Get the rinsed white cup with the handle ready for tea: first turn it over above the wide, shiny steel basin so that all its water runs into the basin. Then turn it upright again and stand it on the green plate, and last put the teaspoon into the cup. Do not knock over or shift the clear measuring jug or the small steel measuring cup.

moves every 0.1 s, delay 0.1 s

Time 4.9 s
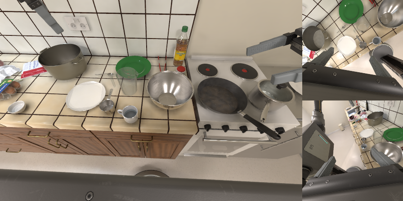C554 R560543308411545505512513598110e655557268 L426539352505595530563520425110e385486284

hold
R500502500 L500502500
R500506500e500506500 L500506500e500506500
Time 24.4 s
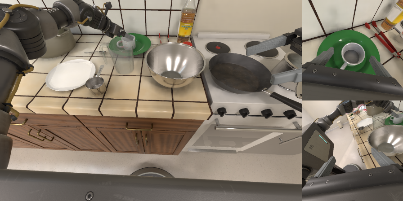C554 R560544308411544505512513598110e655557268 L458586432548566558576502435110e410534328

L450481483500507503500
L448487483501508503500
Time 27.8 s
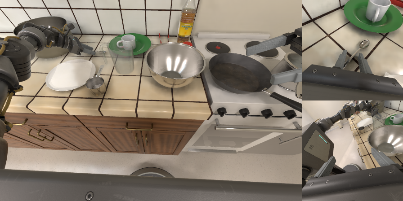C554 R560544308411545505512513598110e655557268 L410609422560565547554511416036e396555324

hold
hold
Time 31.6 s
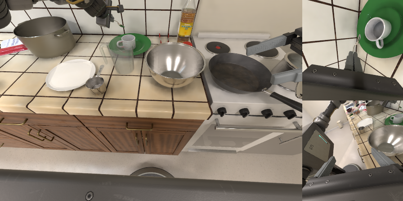C554 R560543308411545505512513598110e655557268 L449569433502561579474577441002e419516325

L512518500486508510500
L509512500491506505500
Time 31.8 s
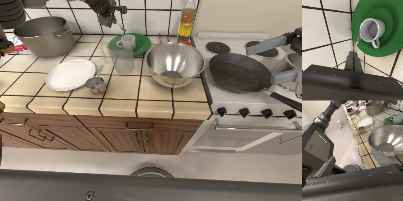C554 R560543308411545505512513598110e655557268 L451573433501569572465568435002e427517327

L503505500496502502500
hold
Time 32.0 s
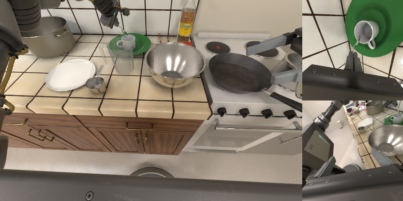C554 R560544308411545505512513598110e655557268 L453575433502573568460563433002e430518327

hold
hold
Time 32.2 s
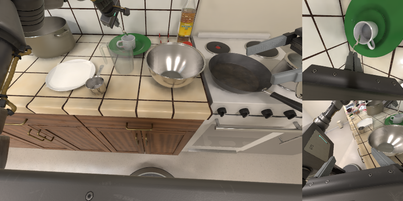C554 R560543308411545505512513598110e655557268 L453575433501574568460563433002e430519327

L501510500496501502500
L502520500493502503500
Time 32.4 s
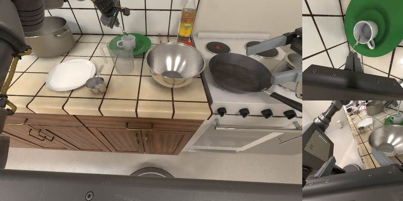C554 R560543308411545505512513598110e655557268 L453575433501574568460562433002e432519328

L503526500492503504500
L501525500493502503500
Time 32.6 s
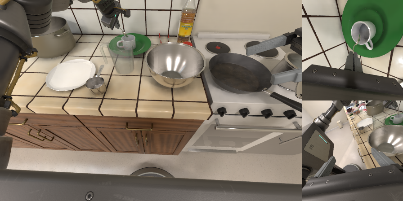C554 R560543308411545505512513598110e655557268 L453580433501578563458557430002e436523329

L500522500495501502500
L500518501497500502500
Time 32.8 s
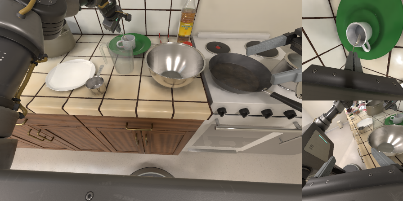C554 R560544308411545505512513598110e655557268 L453585433500581559455553428002e440527330

L501515501
L500512501
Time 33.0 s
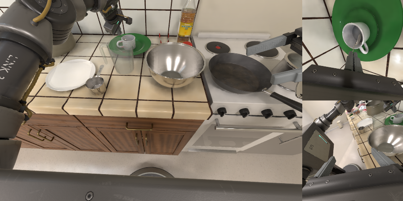C554 R560543308411545505512513598110e655557268 L453588433499582558455551427002e442530331

L500507501
hold
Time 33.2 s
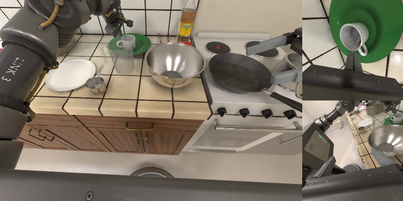C554 R560543308411545505512513598110e655557268 L453590433499582558455551427002e442531331

hold
hold
